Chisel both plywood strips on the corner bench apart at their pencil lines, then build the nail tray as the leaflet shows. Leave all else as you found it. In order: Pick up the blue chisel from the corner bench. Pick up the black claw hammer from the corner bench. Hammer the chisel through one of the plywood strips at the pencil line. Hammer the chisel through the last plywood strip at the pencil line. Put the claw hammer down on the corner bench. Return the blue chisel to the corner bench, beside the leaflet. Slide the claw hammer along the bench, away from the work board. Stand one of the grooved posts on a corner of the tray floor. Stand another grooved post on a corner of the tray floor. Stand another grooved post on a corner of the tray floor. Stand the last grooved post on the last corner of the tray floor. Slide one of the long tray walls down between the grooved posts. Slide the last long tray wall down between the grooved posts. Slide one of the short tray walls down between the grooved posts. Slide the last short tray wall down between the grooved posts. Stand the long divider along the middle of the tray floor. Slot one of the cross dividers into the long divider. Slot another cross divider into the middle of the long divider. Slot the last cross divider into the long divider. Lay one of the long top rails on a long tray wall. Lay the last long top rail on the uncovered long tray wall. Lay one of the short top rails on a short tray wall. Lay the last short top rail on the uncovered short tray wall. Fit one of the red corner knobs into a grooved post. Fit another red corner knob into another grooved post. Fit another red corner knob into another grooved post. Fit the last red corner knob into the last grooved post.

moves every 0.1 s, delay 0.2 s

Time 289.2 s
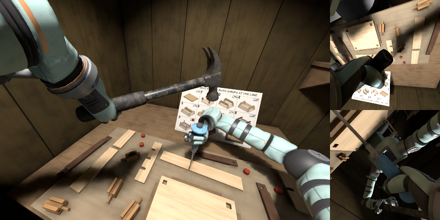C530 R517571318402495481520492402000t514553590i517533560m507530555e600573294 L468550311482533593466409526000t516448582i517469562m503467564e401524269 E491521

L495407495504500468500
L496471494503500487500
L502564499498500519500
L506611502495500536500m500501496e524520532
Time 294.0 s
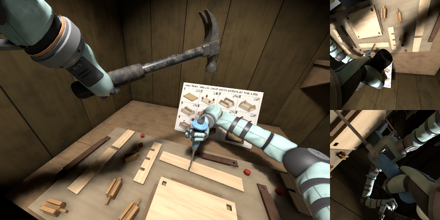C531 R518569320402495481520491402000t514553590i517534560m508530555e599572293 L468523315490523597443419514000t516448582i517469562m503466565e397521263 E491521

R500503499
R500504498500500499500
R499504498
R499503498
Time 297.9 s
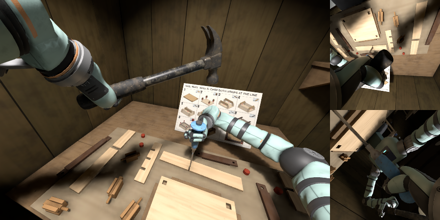C530 R518571321402497480520491402000t514553590i517534560m507530555e598573295 L468544315485523596461409515000t516448582i517469562m503467564e401527271 E491521

L496408495503501468500e489486481
L496470494502501487500e495499494
L501565499498501519500t506486483e507515514
L504612502496500536500e520523529
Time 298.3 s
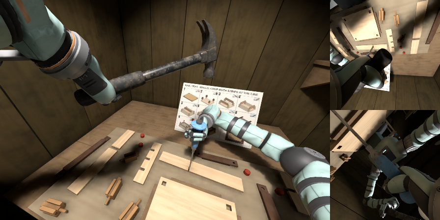C530 R518571321402497480520491402000t514553590i517534560m507530555e598573295 L468524315489524596442420514000t516448582i517469562m503468564e397522264 E491521

L503519502499500505500e504506506
L500406499503500467500e488484479
L496408495503500468500t505486483e489486481
L496470494502501487500e497499495
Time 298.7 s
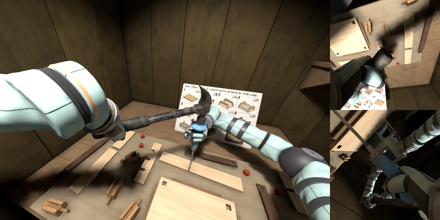C530 R517571321402497480520490402000t514553590i517534560m507530555e597573294 L468541315485524596458411516000t516448582i517469562m503466565e397523265 E491521

L501564499498501519500e507516515
L504612502496500536500e520522528
L503519502499500505500e504504505
L500406500503500468500e487484479
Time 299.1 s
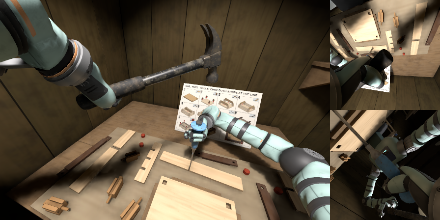C530 R518571321402497480520491402000t514553590i517534560m507530555e598573296 L468544315485523596461409516000t516448582i517469562m503467564e401527271 E491521

L496407495504500469500e490486482
L496471493502500487500
L501564499498500518500
L505611502496500536500t506486483
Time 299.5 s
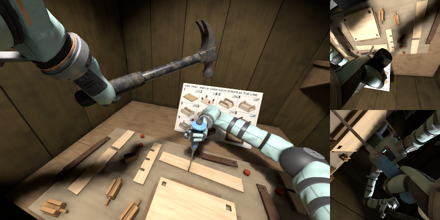C530 R518571321402497480520491402000t514553590i517534560m507530555e598573295 L468525315489524597443419514000t516448582i517469562m503468564e397522265 E491521

L503519501499500506500
L500406500503500468500
L496408495503501468500
L497471494502501487500
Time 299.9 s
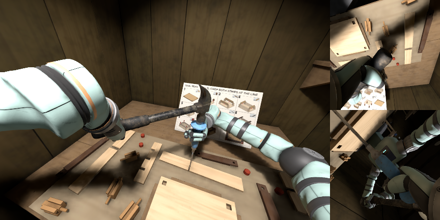C531 R517571321402497480520490402000t514553590i517534560m507530555e597573293 L468540315485524596458411516000t516448582i517469562m503466565e397522264 E491521

L501564499498500519500t505486483e508517517
L505611502496500536500e521523530
L503519502499500505500t504486483e506505506
L499407500503500468500e488484479
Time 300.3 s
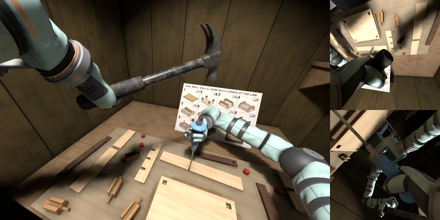C530 R518571321402497480520491402000t514553590i517534560m507530555e598573296 L468544315485523596461409516000t516448582i517469562m503467564e401527271 E491521

L496407495504500468500e490485481
L497471493502500487500e497500496
L501564499498500519500t505486483e508516516
L504611502496500536500
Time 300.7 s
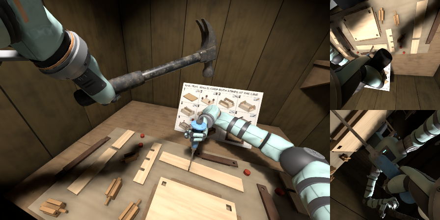C530 R518571321402497480520491402000t514553590i517534560m507530555e598573295 L468525314490524597442419514000t516448582i517469562m503468564e397522264 E491521

L503519501499500505500t506486483
L500406499503500468500
L496407495503501469500
L497471494502501487500
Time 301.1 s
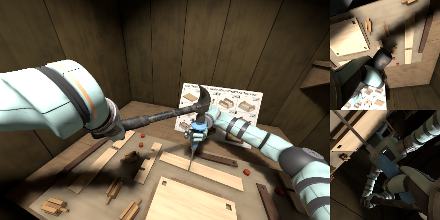C531 R517571321402497480520490402000t514553590i517534560m507530555e597573293 L468540315485524596458411516000t515448582i517469562m503466565e397522264 E491521

L501565499498500519500t505486483
L505612502496500537500e522522530
L503519502499500505500e505507507
L499407500503500468500e488486480
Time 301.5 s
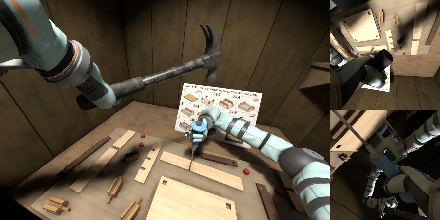C530 R518571321402497480520491402000t514553590i517534560m507530555e598574296 L468544315485523596461409516000t516448582i517469562m503467564e401526271 E491521

L495407495504500469500
L497471494502500487500
L502564499498501518500
L505611502496501536500
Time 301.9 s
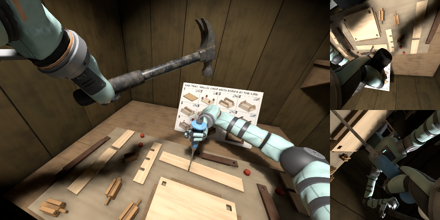C530 R518571321402497480520491402000t514553590i517534560m507530555e598573295 L468524314489524597442420513000t516448582i517469562m503468564e396522264 E491521

L503520502499500506500
L500407500503499468500e487484479
L496408495503500469500e490486482
L496471493502501487500e496500495
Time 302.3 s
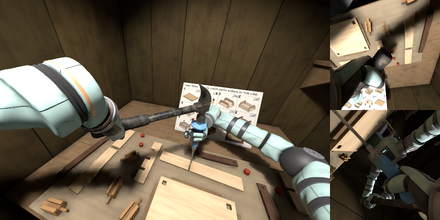C531 R518571321402497480520490402000t514553590i517534560m507530555e597572293 L468540315486524596458411516000t515448582i517469562m503466565e397522264 E491521

L501564499498500518500e507516515
L505611502496500536500e521523530
L503519502499500506500e506504506
L499407500503500468500e488484479
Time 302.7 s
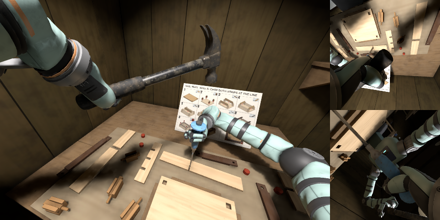C530 R518571321402497480520491402000t514553590i517534560m507530555e598573295 L468544315485523596461409515000t516448582i517469562m503467564e401527271 E491521

L496408495503500468500e489486481
L496459493e496498494
L499492498e499504501
hold
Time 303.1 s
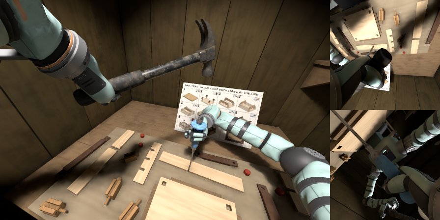C530 R518571321402497480520491402000t514553590i517534560m507530555e598573295 L468523314490524596441420514000t516448582i517469562m503468564e396521264 E491521

L502497502501500496500
hold
hold
hold
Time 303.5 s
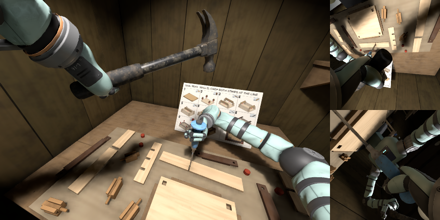C530 R518571321402497480520491402000t514553590i517534560m507530555e598573294 L468524315490524597442420514000t516448582i517469562m503467565e396522263 E491521

hold
hold
L501498498
L502510497500500500500
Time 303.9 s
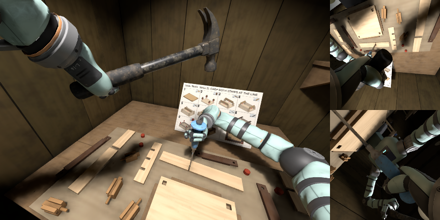C530 R518571321402497480520491402000t514553590i517534560m507530555e598573294 L468523315490523597442420514000t516448582i517469562m503467565e396522264 E491521

L504570497497499521500
L504611497495500535500
L502520499499501505500
L499408500503500468500
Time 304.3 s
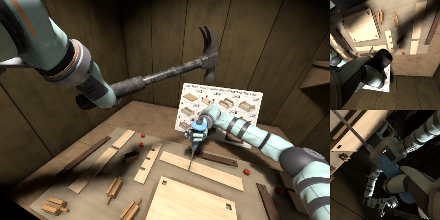C530 R518571321402497480520491402000t514553590i517534560m507530555e598573295 L468544314484523596461409515000t516448582i517469562m503467564e401526270 E491521

L496409497503500468500
L497471495502500487500
L501564499498500519500e508517517
L505612501495501536500e521524531
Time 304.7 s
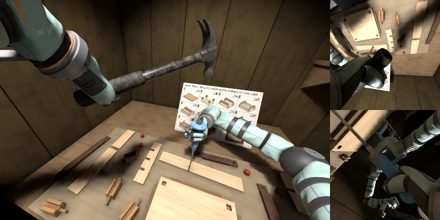C530 R518571321402497480520491402000t514553590i517534560m507530555e598573295 L468525314489524597443419513000t516448582i517469562m503468564e397521264 E491521

L503519501499501505500e504506506
L499406500504500467500e486485478
L495408495504500468500e489487481
L496471494502500487500
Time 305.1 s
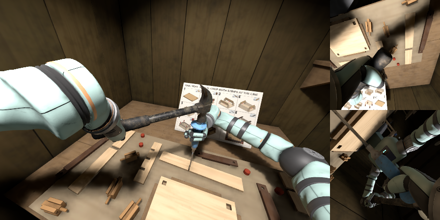C531 R517571321402497480520491402000t514553590i517534560m507530555e597573293 L468541314486523596458410516000t515448582i517469562m503466565e397522264 E491521

L501565499497500519500
L505612502495501536500
L503520502499500506500
L500407500504500468500e487485479
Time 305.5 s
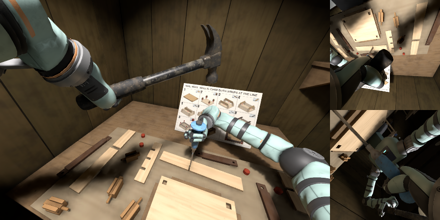C530 R518571321402497480520491402000t514553590i517534560m507530555e598573295 L468544315485523596461409516000t516448582i517469562m503467564e401526270 E491521

L496407495504500468500e489488482
L496470493502500487500
L501564498498501519500
L505611502495501536500
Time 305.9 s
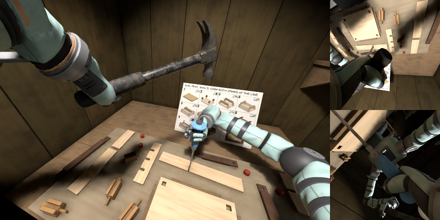C530 R518571321402497480520491402000t514553590i517534560m507530555e598573295 L468526314489524597443419513000t516448582i517469562m503468564e397522264 E491521

L503519502498500505500
L500407500503499468500e487486480
L496408495504500469500
L496471494502501487500
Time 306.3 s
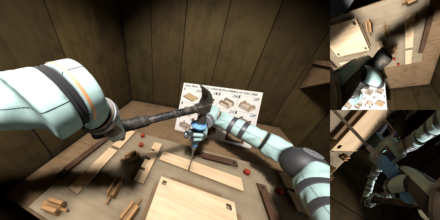C531 R517571321402497480520490402000t514553590i517534560m507530555e597573293 L468540314485524596458411516000t515448582i517469562m503466565e397522264 E491521

L501565499498500518500
L505611501496500536500
L503519501499500506500
L500407500503500468500
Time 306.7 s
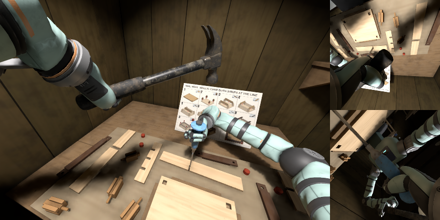C530 R518571321402497480520491402000t514553590i517534560m507530555e598573295 L468550314483522596468407516000t516448582i517469562m503467564e401526270 E491521

L496407496503500468500
L496470494502500487500
L501564499498500519500e509516517
L505612501495500536500e521523531
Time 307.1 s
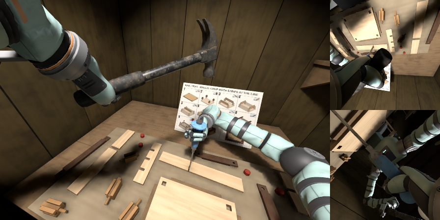C530 R518571321402497480520491402000t514553590i517534560m507530555e598573295 L468525314490524597443419514000t516448582i517469562m503468564e396521263 E491521

L503520502499500505500e506505506
L500407500504500468500e486486479
L496407495504501469500
L496470493502501487500
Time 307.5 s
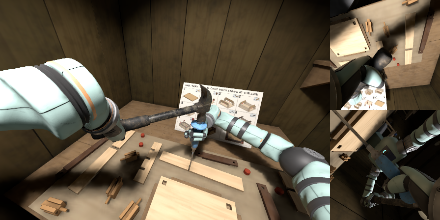C531 R518571321402497480520490402000t514553590i517534560m507530555e597573293 L468533314487524596452414515000t516448582i517469562m503466565e397522264 E491521

L501564498498500518500
L505611502495500536500m500501496
L503519502499500506500
L500406500504500468500e488486480
